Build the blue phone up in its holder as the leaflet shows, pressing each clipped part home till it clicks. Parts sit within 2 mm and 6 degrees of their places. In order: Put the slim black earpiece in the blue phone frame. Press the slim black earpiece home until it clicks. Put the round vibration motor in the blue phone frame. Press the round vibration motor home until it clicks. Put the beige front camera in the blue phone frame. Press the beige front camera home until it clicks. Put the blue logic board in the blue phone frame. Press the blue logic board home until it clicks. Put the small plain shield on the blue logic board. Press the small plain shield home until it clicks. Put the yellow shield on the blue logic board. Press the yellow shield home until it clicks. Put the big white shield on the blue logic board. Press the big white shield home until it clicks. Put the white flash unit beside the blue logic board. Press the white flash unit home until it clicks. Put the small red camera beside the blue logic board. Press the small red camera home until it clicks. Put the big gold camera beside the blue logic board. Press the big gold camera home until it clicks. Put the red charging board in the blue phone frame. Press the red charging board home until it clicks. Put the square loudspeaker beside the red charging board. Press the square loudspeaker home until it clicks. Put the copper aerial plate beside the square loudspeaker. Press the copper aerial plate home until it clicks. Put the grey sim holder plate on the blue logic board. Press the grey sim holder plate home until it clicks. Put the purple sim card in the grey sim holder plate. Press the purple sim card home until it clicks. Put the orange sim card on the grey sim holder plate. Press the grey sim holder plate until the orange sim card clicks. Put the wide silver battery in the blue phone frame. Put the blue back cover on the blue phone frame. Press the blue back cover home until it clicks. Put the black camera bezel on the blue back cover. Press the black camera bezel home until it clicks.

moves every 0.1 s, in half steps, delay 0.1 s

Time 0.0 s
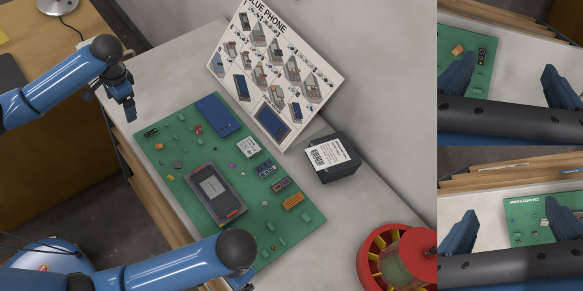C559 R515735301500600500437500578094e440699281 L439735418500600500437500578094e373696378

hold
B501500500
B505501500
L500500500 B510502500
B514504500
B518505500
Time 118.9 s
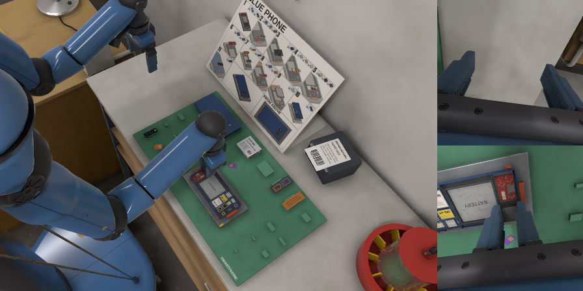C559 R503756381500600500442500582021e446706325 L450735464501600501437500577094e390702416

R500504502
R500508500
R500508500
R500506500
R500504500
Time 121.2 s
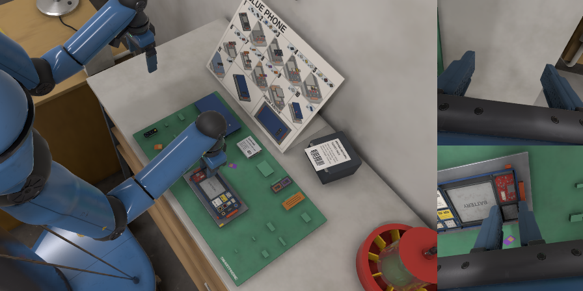C559 R503757381500600500442500581025e446706325 L450735464501600501437500577094e390702416

hold
hold
hold
R500504500
R498508500
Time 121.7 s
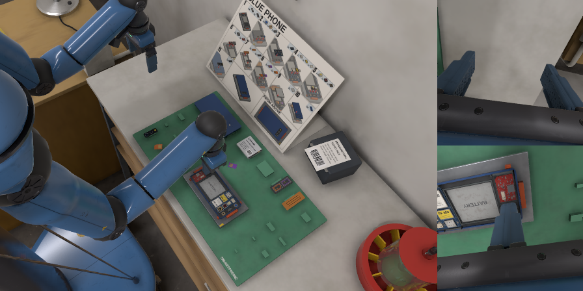C559 R503757381500600500442500581000e446706325 L450735464501600501437500577094e390702416

R498510500
R500510500
R500510500
hold
hold
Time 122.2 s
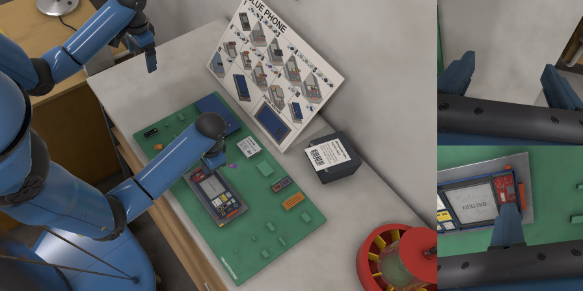C559 R503758381501600500442500581000e446706325 L449735464501600501437500577094e390702416

R500496500500500502540
R500484498500502502540
R514482495500510500540
R527492492500520500540
R546498486500534500540
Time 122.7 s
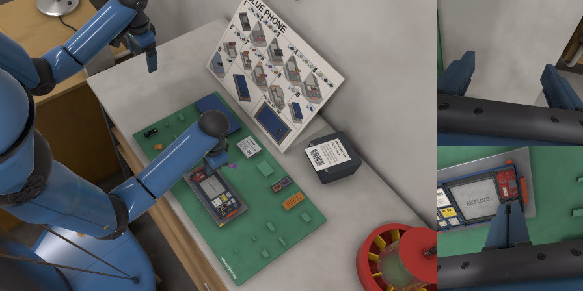C559 R506755380500600500449500586020e448706326 L450735465501600501437500577094e390702416

R564500480500546500540
R577500477500556500540
R584500475500562498527
R587498473500564498500
R587498473500564500500
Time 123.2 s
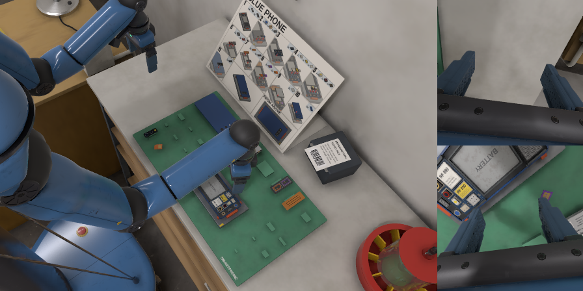C559 R527755373500600500501500600076e460702329 L450735464501600501437500577094e390702416

R587502473500564500500
R587506473499564498500
R587506473499562498500
R586506475500562500500
R580504476500558500500
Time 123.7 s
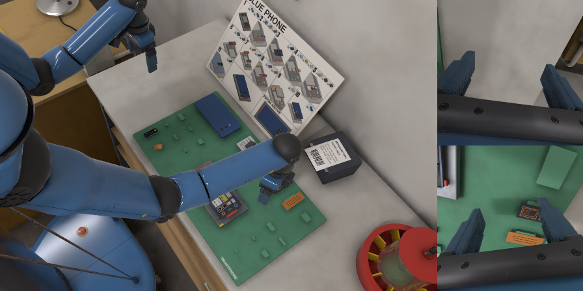C559 R551757366499600500559501581076e479692333 L450735464501600501437500577094e390702416

R569504479500550498500
R551504483500538498500
R533504489500526498500
R517500496500512498500
R504498499
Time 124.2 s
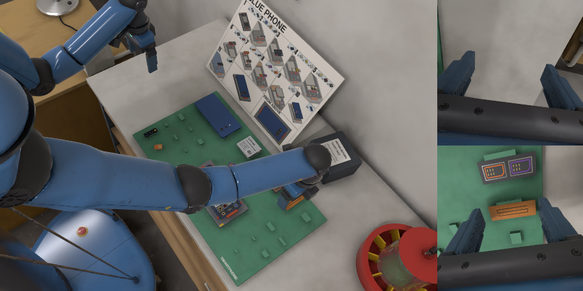C559 R564758362500600500581500558076e491683334 L450735464501600501437500577094e390702416

R500500500500500500500
hold
hold
R500508500
R500516502
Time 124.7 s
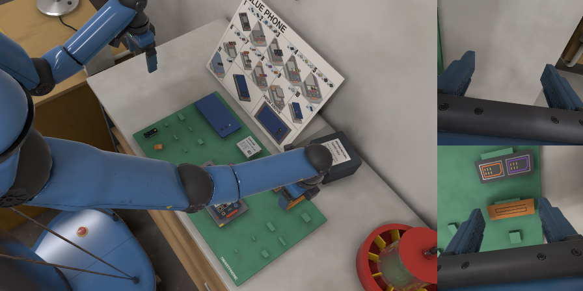C559 R564759362500600500581500558076e491683334 L450735464501600501437500577094e390702416

R500514502
R500510500
hold
hold
hold
hold
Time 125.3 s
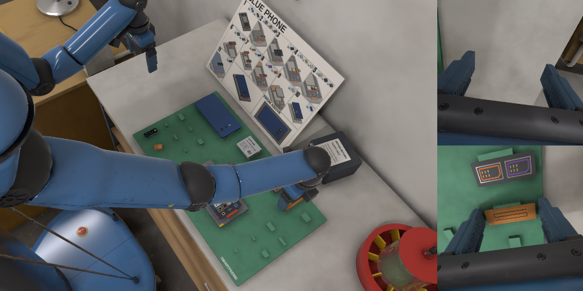C559 R564762362500600500581500558076e492682334 L450735464501600501437500577094e390702416

R500500500500502500488
hold
hold
hold
R498498500500500500493
hold
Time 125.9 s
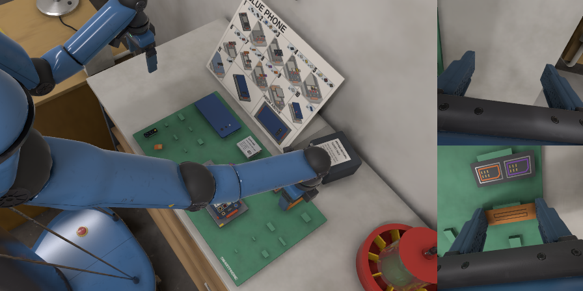C559 R564762362500600500582500557068e492682334 L450735464501600501437500577094e390702416

R500496500
R500488500
R493484503
R478488505
R458492511
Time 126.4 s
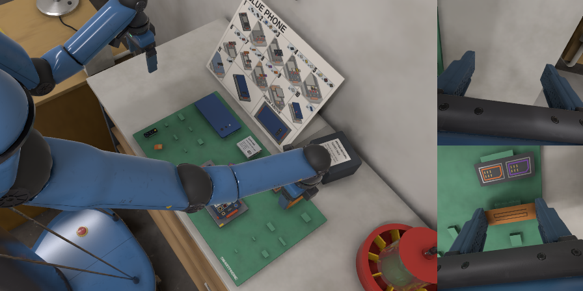C559 R563759362500600500582500557068e491683334 L450735464501600501437500577094e390702416

R439490514
R424490519
R412490522
R406490523
R406490523
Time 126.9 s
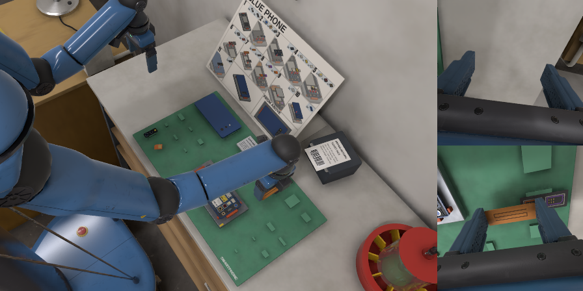C559 R544756367500600500582500557068e474695332 L450735464501600501437500577094e390702416

R406494523
R406498525
R406500525500498500500
R406500523
R411502522500500502500
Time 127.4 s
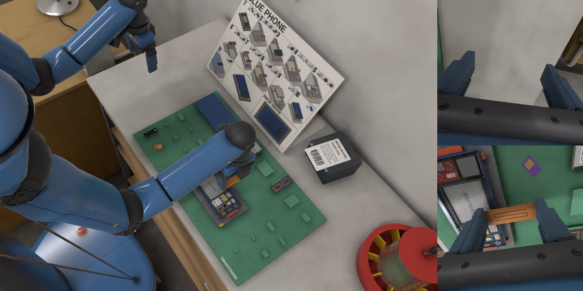C559 R517755374501600500581499558068e455704327 L450735464501600501437500577094e390702416

R419502520
R434502517
R454502512
R474502506
R489502504
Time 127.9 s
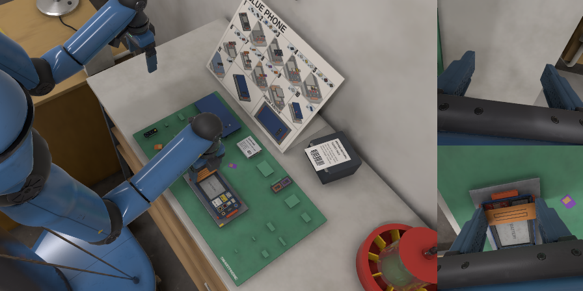C559 R499756379500600500581500558068e444707323 L450735464501600501437500577094e390702416

hold
hold
hold
R500502500
R500506500
R500508500
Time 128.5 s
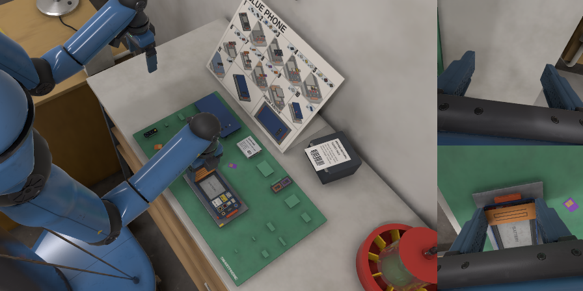C559 R499757379500600500581500558068e444707322 L450735464501600501437500577094e390702416

R500506498
hold
R500500500
hold
hold
R500500500500500500514
R500500500500500500504
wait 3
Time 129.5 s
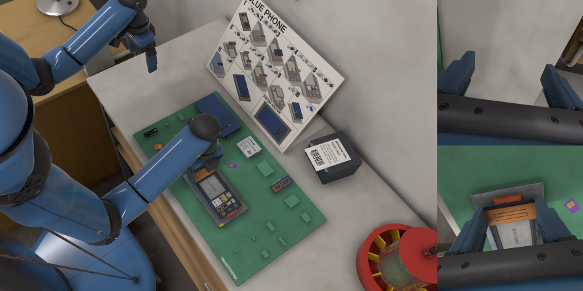C559 R499757379500600500581500558072e443707322 L450735464501600501437500577094e390702416

hold
R500496500
R498492500
R498492500
R500496500
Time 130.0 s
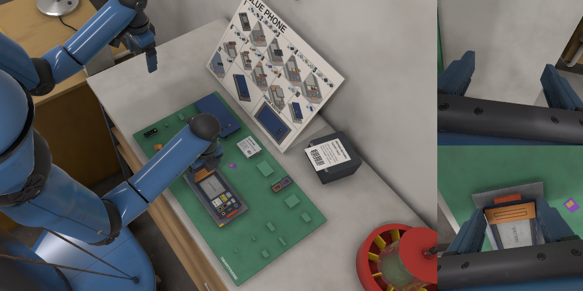C559 R499757379500600500581500558072e443707322 L450735464501600501437500577094e390702416

hold
hold
hold
R500498500500500500465
hold
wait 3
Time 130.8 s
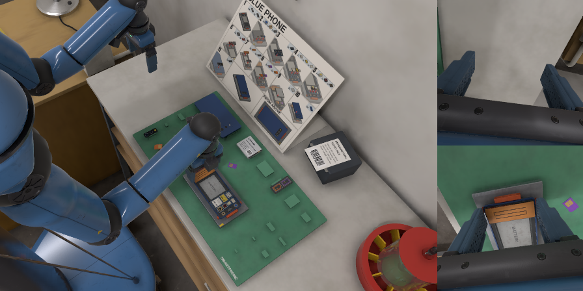C559 R499756379500600500581500558063e444707322 L450735464501600501437500577094e390702416

hold
hold
hold
R498502500
R498504500
R500508500
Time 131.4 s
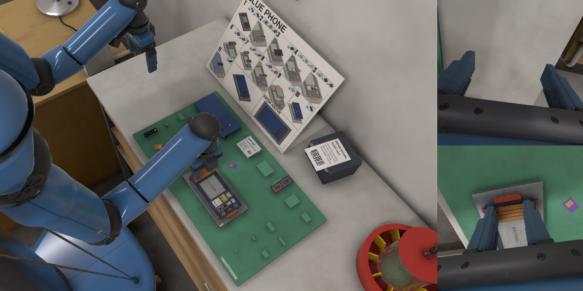C559 R499757379500600500581500558037e443707322 L450735464501600501437500577094e390702416

R500512500
R500510500
hold
R500510498
hold
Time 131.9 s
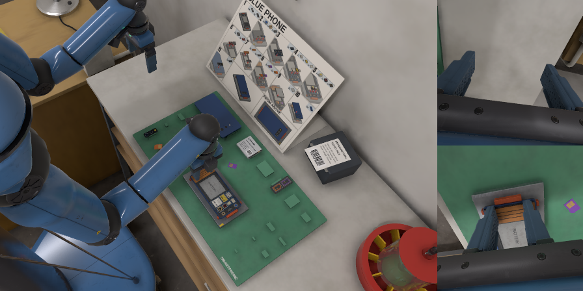C559 R499757379500600500581500558037e443707322 L449735464501600501437500577094e390702416

hold
R500498498500500500539
R502488499
R516486500
R531492497
R553496494
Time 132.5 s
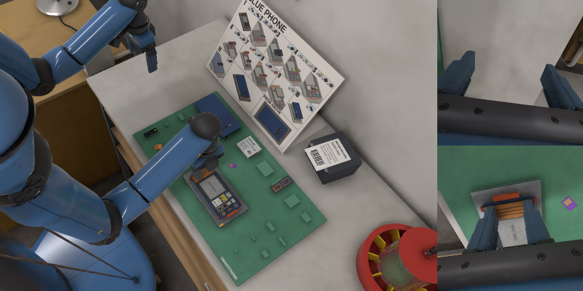C559 R501756379500600500582500558051e445706324 L450735464501600501437500577094e390702416

R571498494
R586500494
R594500492
R599498491
R599498491
